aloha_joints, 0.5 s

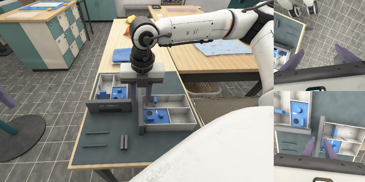R joints 105 55 -100 122 -81 88 98, 376 -217 97, 0 0 -100, -53 -85 0, 36. L joints 105 38 -80 91 -77 108 -124, 471 191 229, 0 0 -100, 0 100 0, 128. Torso joints 347. Base. Head -33 46. Camera 137 -44 465, 58 -38 -72, -55 -84 0
[1.834, 0.661, -1.403, 1.587, -1.347, 1.891, -2.159, 1.00, 1.834, 0.962, -1.744, 2.137, -1.421, 1.528, 1.719, 0.28, 0.347, 0.000, 0.000, 0.000, -0.578, 0.803]

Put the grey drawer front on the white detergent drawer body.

[1.834, 0.661, -1.403, 1.588, -1.347, 1.890, -2.159, 1.00, 1.945, 0.948, -1.638, 2.082, -1.266, 1.665, 1.703, 0.60, 0.348, 0.000, 0.000, 0.000, -0.577, 0.803]
